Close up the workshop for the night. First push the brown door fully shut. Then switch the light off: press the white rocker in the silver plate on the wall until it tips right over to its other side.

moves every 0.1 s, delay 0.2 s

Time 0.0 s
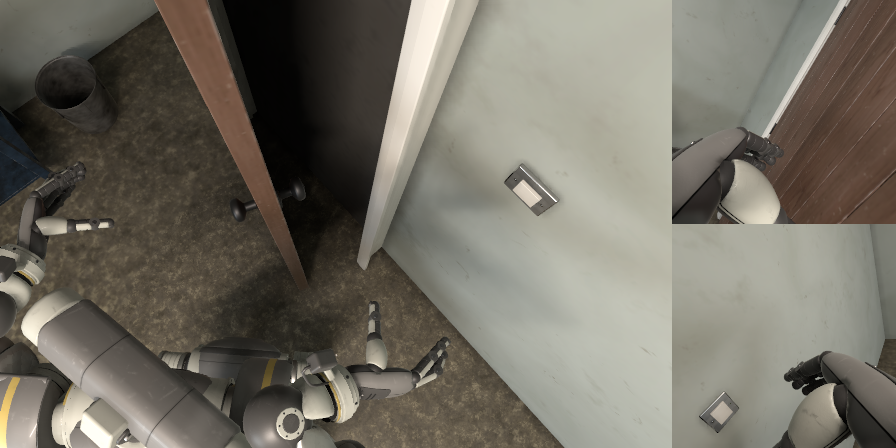C575 R524666264536545582588513454081t513490603i518589604m503589605r489590602l476588586e527675179 L414674310579535550555494417081t513510603i518411604m503410605r489410602l476412586e325690291

hold
Rt506503501i500503499m500501500
Rt531522501i501508497m500508499r500503499
Rt549548489i503521488m500519496r499511496l498504498
Rt543570472i504527481m500530487r497524487l495508494
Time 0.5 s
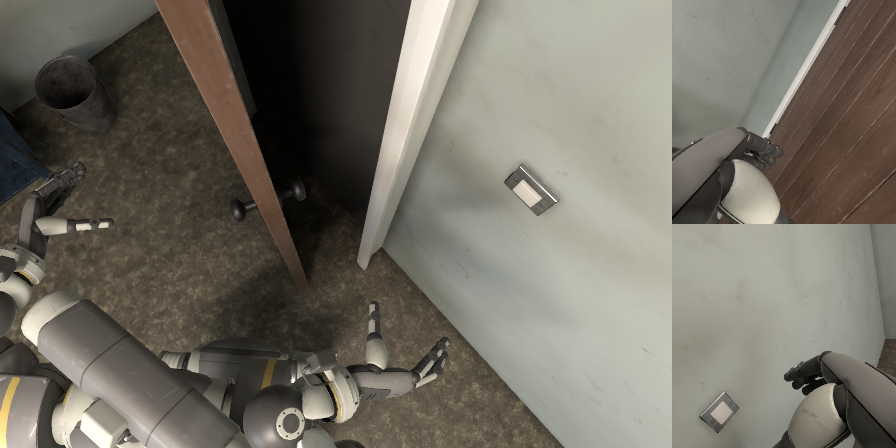C575 R524666264536545582588513454081t516491604i518590604m503590605r489590602l476588586e527675179 L414674310579535550555494417081t513510603i518411604m503410605r490410602l476412586e325690291

Rt510575460i504523481m500529483r496526483l492513488
Rt489554469i502514486m500516489l492512488
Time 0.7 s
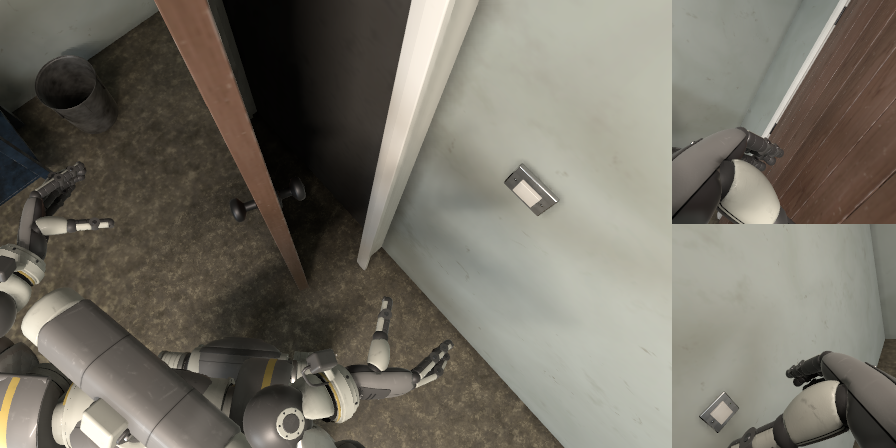C575 R524666264536545582588513454077t542508604i519597601m503598604r489594601l476588585e527675179 L414674310579535550555494417081t513510603i518411604m503410605r490410602l476412586e325690291

Rt483529483i501503497m500508493r499507493l495506493
Ri501501498m501502498
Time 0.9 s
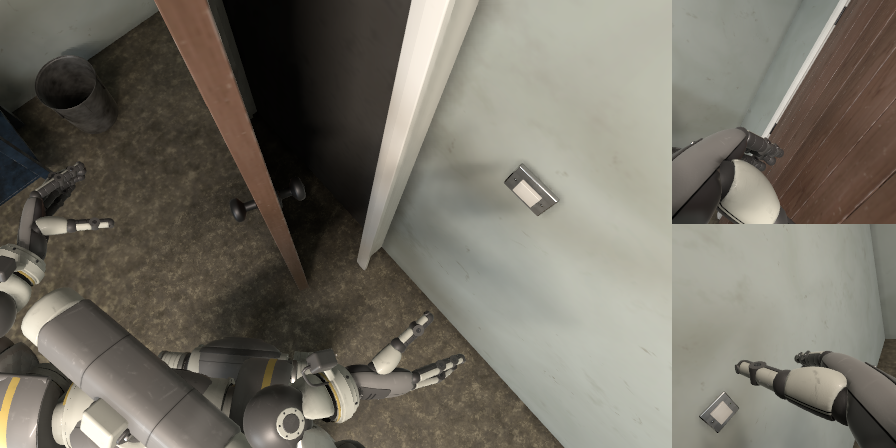C575 R524666264536545582588513454039t563568575i522617586m503623592r486615588l471596580e527675179 L414674310579535550555494417081t513510603i518411604m503410605r489410602l476412586e325690291

Rt494499504i501493507m501477514r500490508l499499501
Rt492491511i502485512m501429512r502452517l502479510
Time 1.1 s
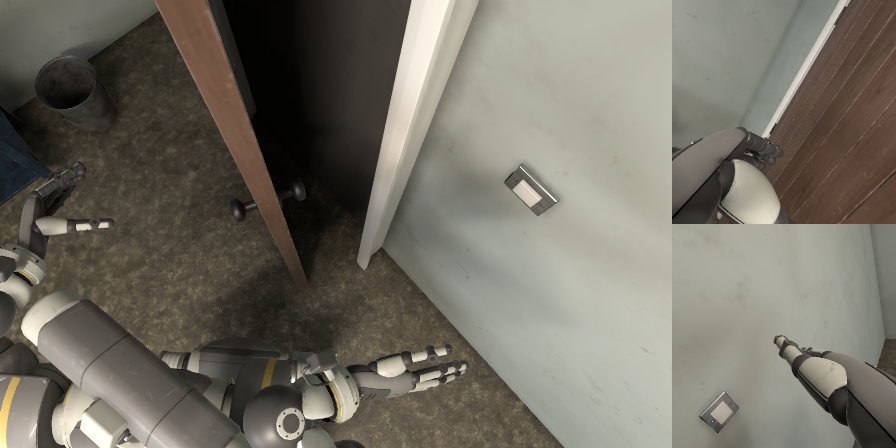C575 R524666264536545582588513454027t554582565i522619584m503625589r486619585l468599576e527675179 L414674310579535550555494417081t513510603i518411604m503410605r490410602l476412586e325690291

Rt486485514i502479514m501411478r505419495l509445503
Rt481485511m500434453r506426460l513435476
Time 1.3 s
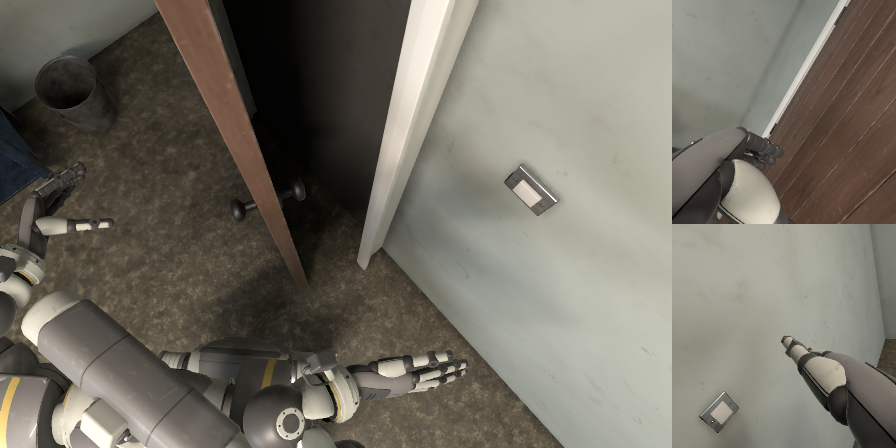C575 R524666264536545582588513454017t548584567i523614589m504613598r486613589l468598578e527675179 L414674310579535550555494417081t513510603i518411604m503410605r489410602l476412586e325690291

Rt485489507i501492504r503460449l510457459
Rt492494502i500498500m500497481l506485468
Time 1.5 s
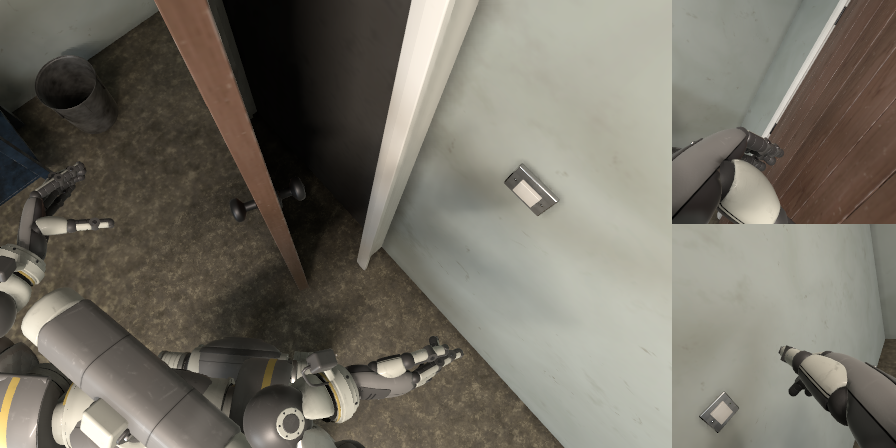C575 R524666264536545582588513454000t540574577i524599600m504544589r490553595l474560587e527675179 L414674310579535550555494417081t513510603i518411604m503410605r489410602l476412586e325690291

Rt497498499i500499500m500500494
Rt500498500i500501499m500501495r500500497l501501495
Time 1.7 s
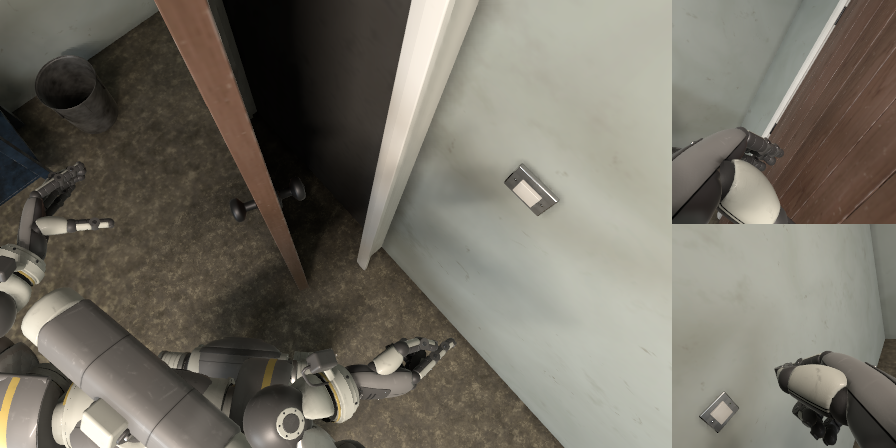C575 R524666264536545582588513454000t529568580i524592603m504533559r491531556l480531555e526675179 L414674310579535550555494417081t513510603i518411604m503410605r490410602l476412586e325690291

Rt500499500 L504502506500501499500
Rt500499500 L511506516499503498500
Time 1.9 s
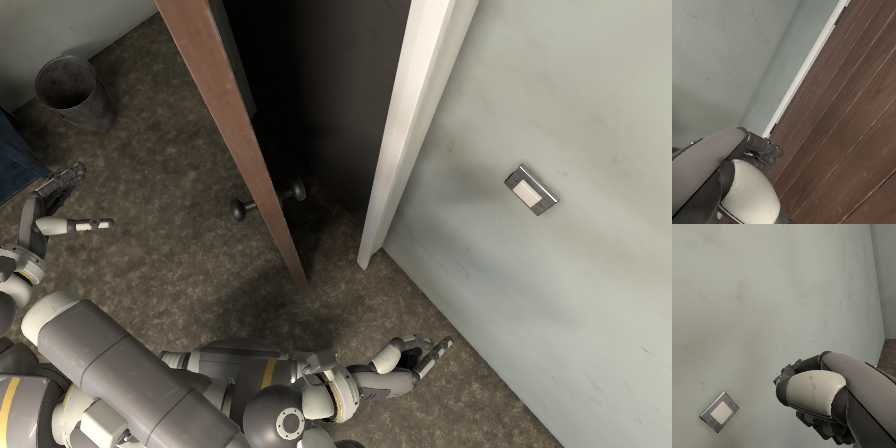C575 R524666264536545582588513454000t528567580i524590604m504533557r491531550l481530549e526675179 L414674310579535550555494417081t513510603i518411604m503410605r489410602l476412586e325690291

L518510527498506496500
L523513535497510493500
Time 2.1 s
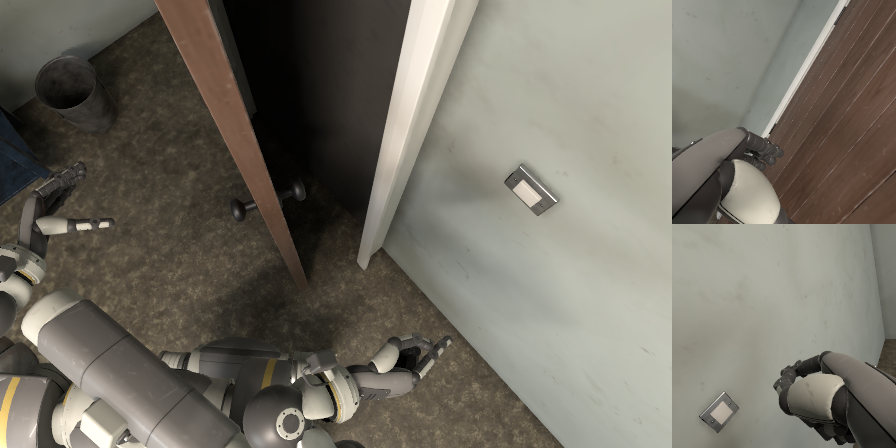C575 R524666263536545582588513454000t528566580i524589604m504534554r491531550l482532546e526675179 L416675311580534549554494416081t513510603i518411604m503410605r489410602l476412586e326692293

L524513537496514490500
L524512536496515489500
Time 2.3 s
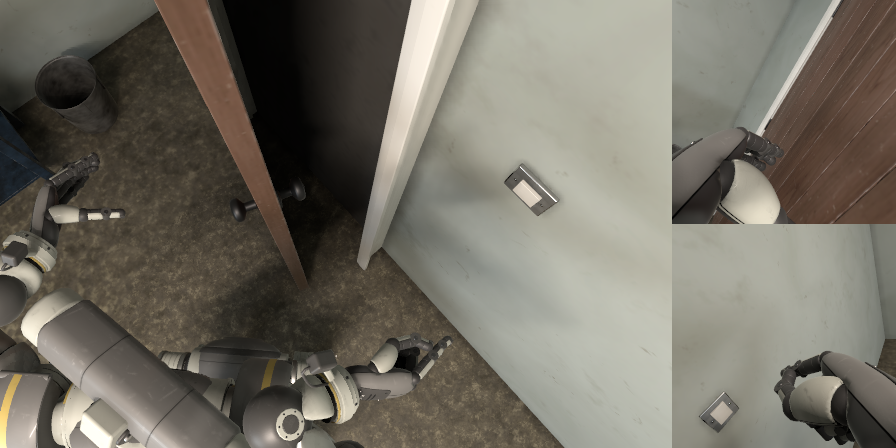C575 R524666263536545582588513454000t528566580i524589604m504534553r491531550l482532546e527675179 L419676316583533546551492414081t513510603i518411604m503410605r490410602l476412586e326694295

L528510534496515489500
L534509534496515490500
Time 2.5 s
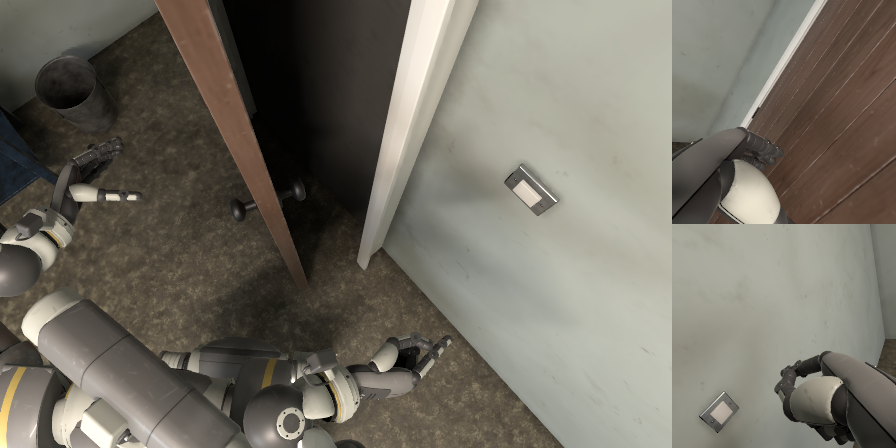C575 R524666264536545582588513454000t528566579i524589604m504534553r491531550l482532546e527675179 L425679323589529536541486410081t513510603i518411604m503410605r490410602l476412586e327701298

L537507532497512491500
L538505527498508494500e527510520
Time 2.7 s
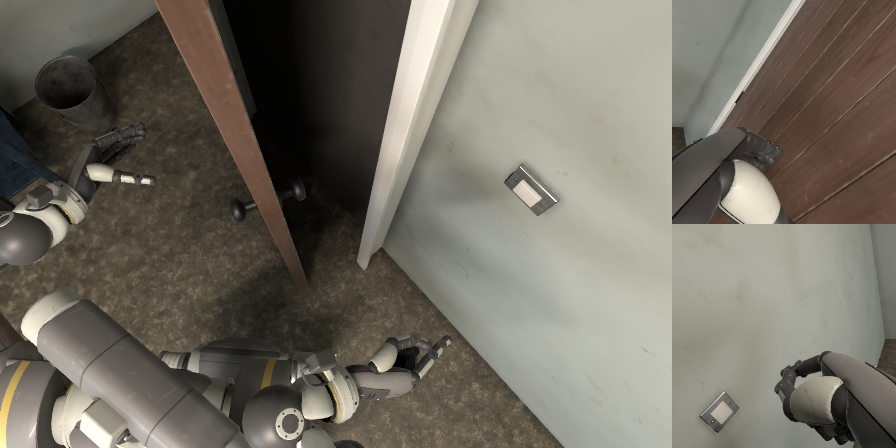C575 R524666263536545582588513454000t528566579i524589604m504534553r491531550l482532546e527675179 L431681330594522525530480407081t513510603i518411604m503410605r490410602l476412586e329707301

L536503519499504497500e528502517
L531501512501501498500
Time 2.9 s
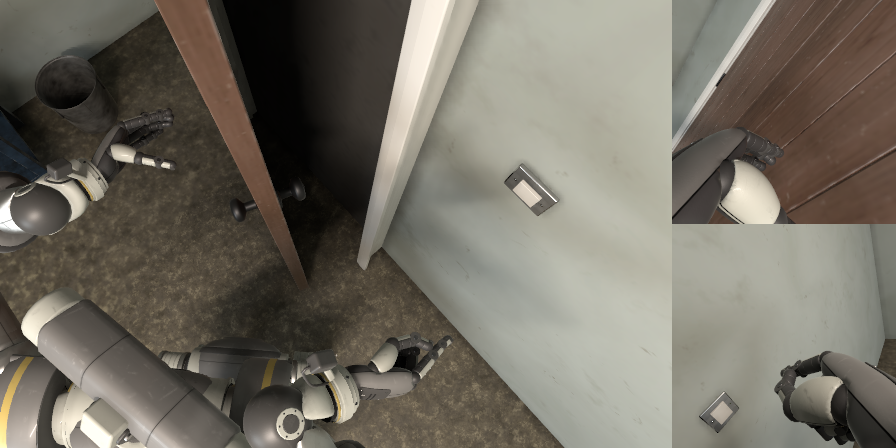C575 R524666264536545582588513454000t528566579i524589604m504534553r491531550l482532546e527675179 L441683338598516514517475405081t513510603i518411604m503410605r490410602l476412586e337713307

L528501509502500499500
L526501510502500500500
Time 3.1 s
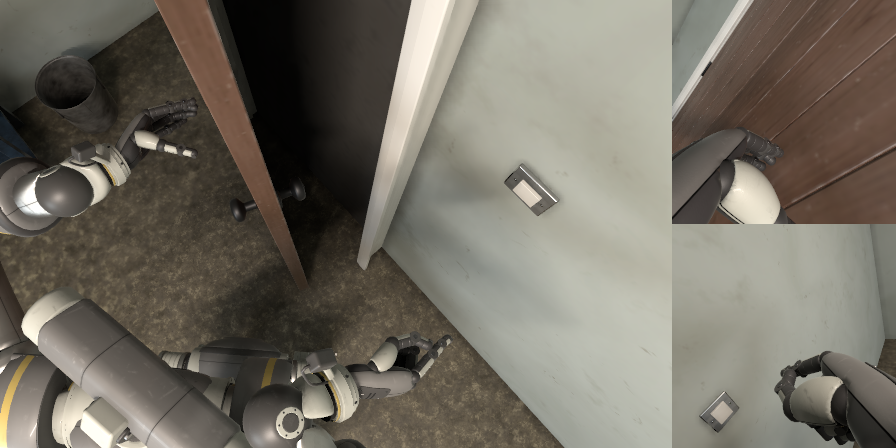C575 R524666264536545582588513454000t528566579i524589604m504534553r491531550l482532546e526675179 L447683341598515512515475404081t513510603i518411604m503410605r489410602l476412586e340712309

L530501513502501499500
L535502515502501499500
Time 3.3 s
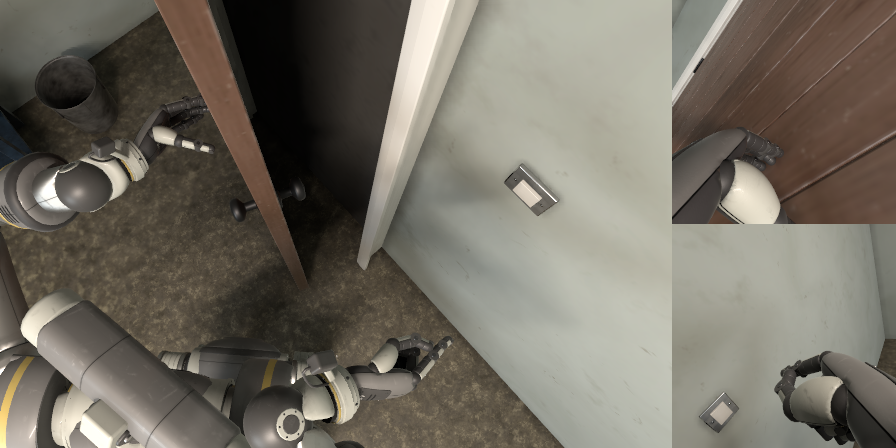C575 R524666263536545582588513454000t528566579i524589604m504534553r491531550l482532546e527675179 L452683343598513512515476404081t513510603i517411604m503411605r490410602l476412586e345713312

L537502517503501499500
L538501518503500499500
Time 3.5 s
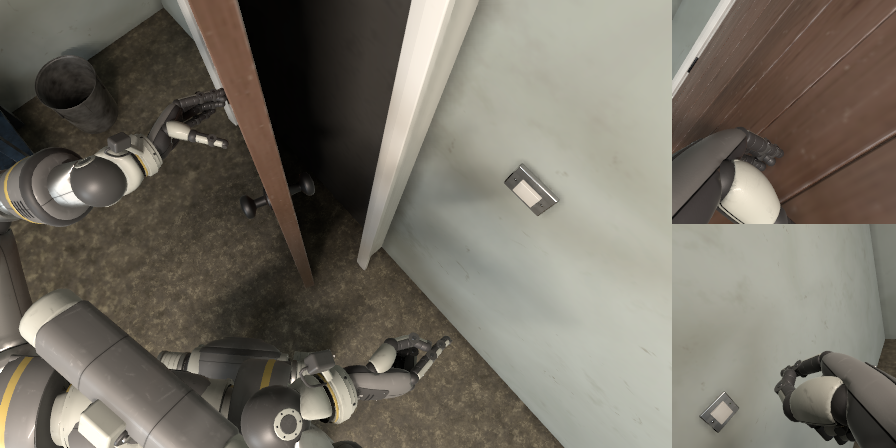C575 R524666264536545582588513454000t528566579i524589604m504534553r491531550l482532546e527675179 L460683346599513512514477404081t513510603i517411604m503411605r490410602l476412586e354713315

L539501521503500499500
L541501523503500499500
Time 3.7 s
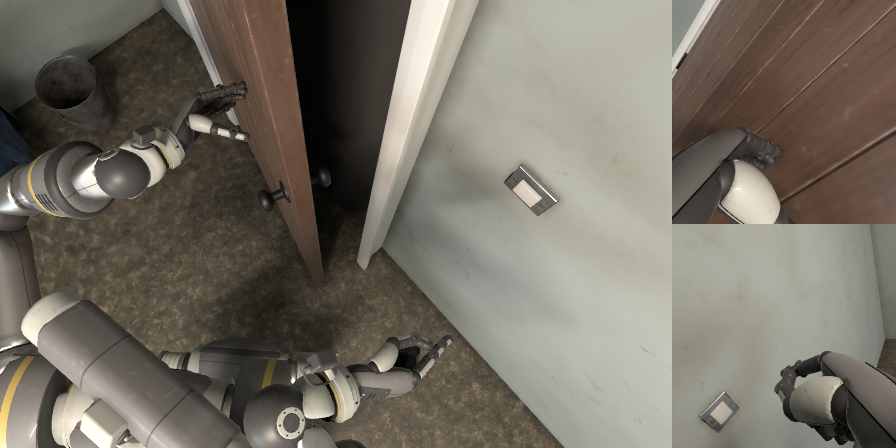C575 R524666264536545582588513454000t528566579i524589604m504534553r491531550l482532546e527675179 L466684349599512511514479403081t513510603i518411604m503411605r490410602l476412586e358713316

L539501523503500499500
L535501522503501500500
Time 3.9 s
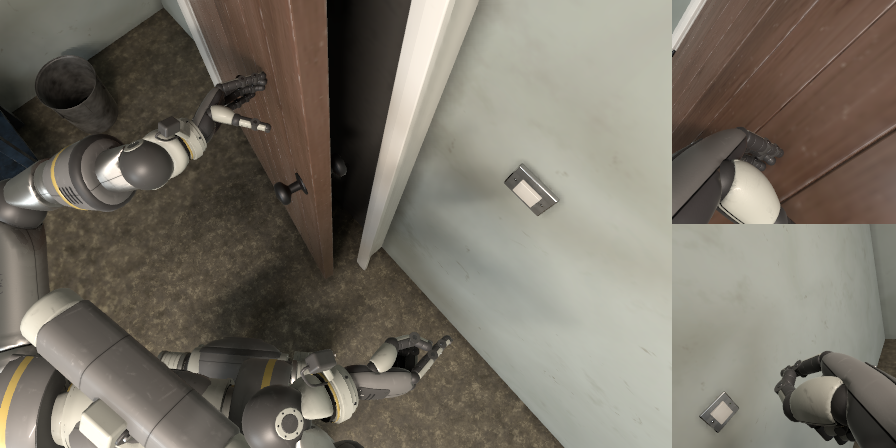C575 R524666263536545582588513454000t528566579i524589604m504534553r491531550l482532546e526675179 L474684353599511512514481403081t513510603i517411604m503410605r490410602l476412586e366713318

L528501520
L523501517502500499500
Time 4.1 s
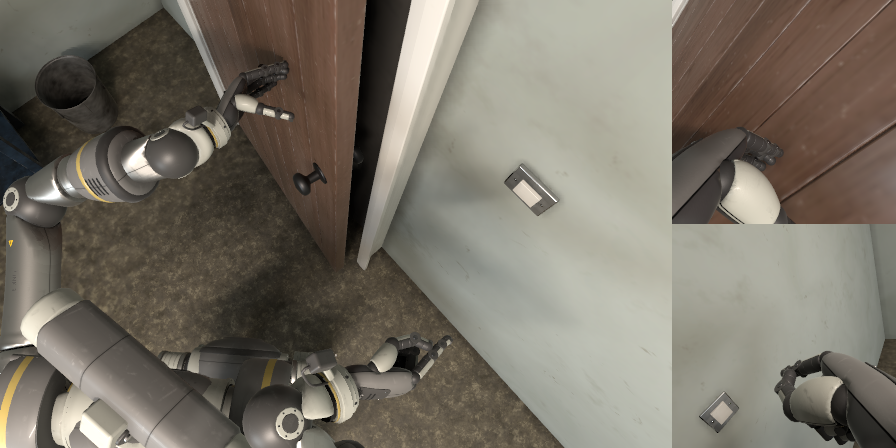C575 R524666264536545582588513454000t528566579i524589604m504534553r491531550l482532546e527675179 L485684359599511512513483402081t513510603i518411604m503410605r490410602l476412586e377712319

L520501515
L518501514501500499500
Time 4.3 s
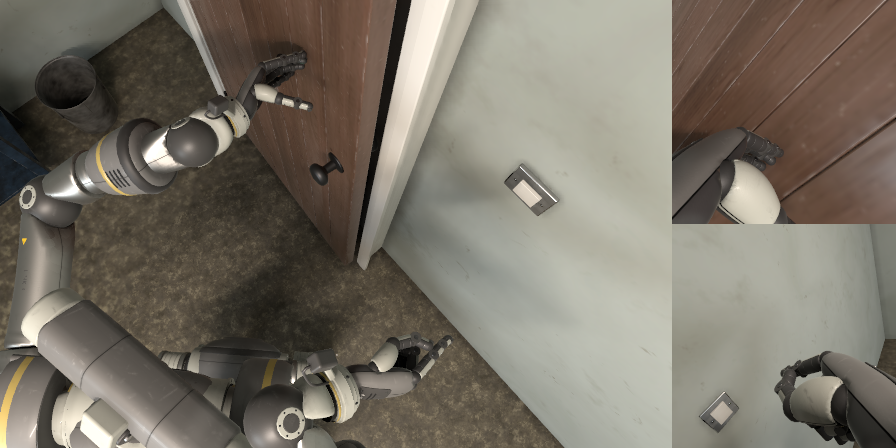C575 R524666264536545582588513454000t528566579i524589604m504534553r491531550l482532546e527675179 L489684362599511511513484402081t513510603i518411604m503410605r490410602l476412586e380712319

L515500512502500499500
L512500510
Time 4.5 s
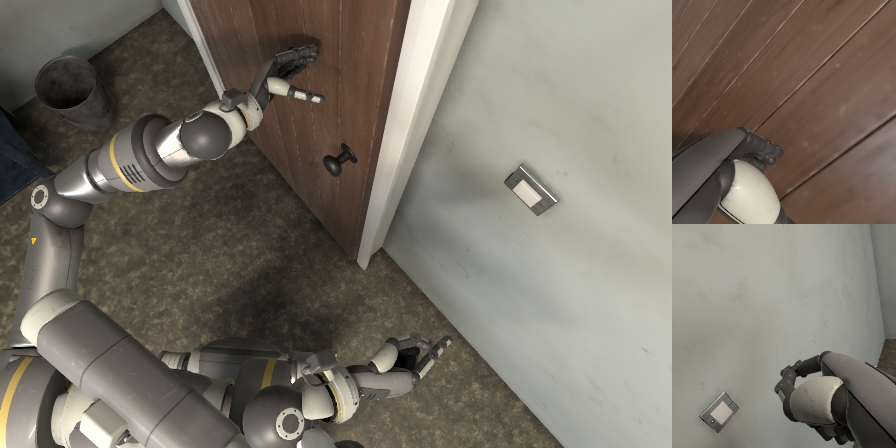C575 R524666263536545582588513454000t528566579i524589604m504534553r491531550l482532546e527675179 L494685365599510511512485402081t513510603i518411604m503410605r489410602l476412586e385712319

L511501509
L511501509501500500500
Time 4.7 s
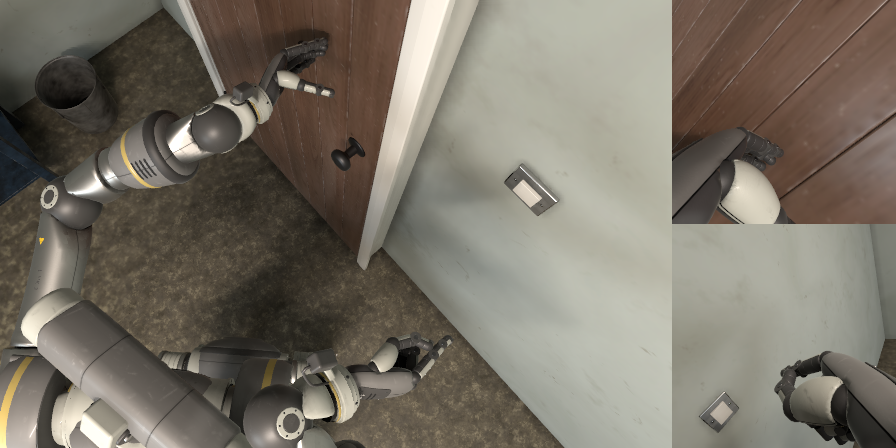C575 R524666264536545582588513454000t528566579i524589604m504534553r491531550l482532546e527675179 L498685369599509511512487402081t513510603i518411604m503410605r490410602l476412586e390711318

L510501508
hold
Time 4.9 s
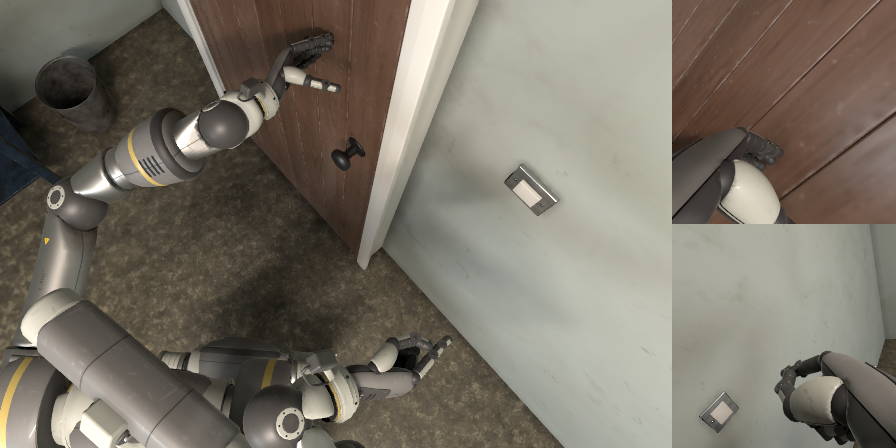C575 R524666263536545582588513454000t528566579i524589604m504534553r491531550l482532546e527675179 L499684370599509512513487402081t513510603i517412605m503411605r490410602l476412586e392711318

Li503495499m501497500
Li503493498m501496500
